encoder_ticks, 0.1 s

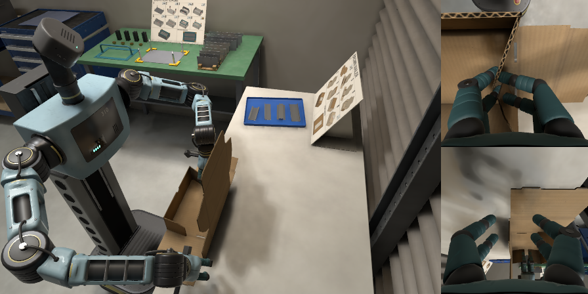R joints 80 47 -90 72 -66 74 12, 544 -206 855, -7 48 -88, -99 -14 0, 57, tips 18 -37 131, 19 36 131, -19 37 132, -19 -37 131. L joints 58 42 -67 109 -112 97 157, 432 141 834, 0 -1 -100, -10 100 -1, 0, tips 18 -17 116, 19 -30 134, -19 -26 134, -19 -11 112. Torso joints 647. Base. Camera 816 -522 1687, -33 66 -67, 92 40 -6
2958,2578,1025,2870,1297,2885,2182,57,18,-37,131,19,36,131,-19,37,132,-19,-37,131,2704,2522,1282,3293,772,3149,3834,0,18,-17,116,19,-30,134,-19,-26,134,-19,-11,112,647,0,0,2048

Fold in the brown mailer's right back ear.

2956,2552,1019,2895,1278,2856,2230,57,18,-37,131,19,37,131,-19,37,132,-19,-37,131,2705,2511,1269,3276,763,3158,3831,0,19,-26,106,19,-7,130,-19,-6,129,-19,-21,104,646,0,0,2048
